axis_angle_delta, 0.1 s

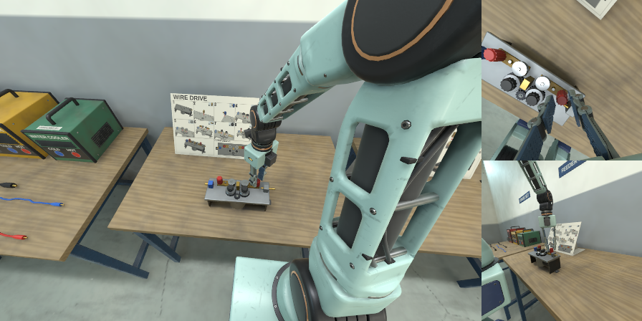R 379 117 139, 0 0 -100, 76 -65 0, 30. Base. Camera -4 143 692, 64 6 -76, 10 -100 0

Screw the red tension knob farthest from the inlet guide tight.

rotation: 0.00 0.00 1.00 27.0
base: 0.0 0.0 0.0
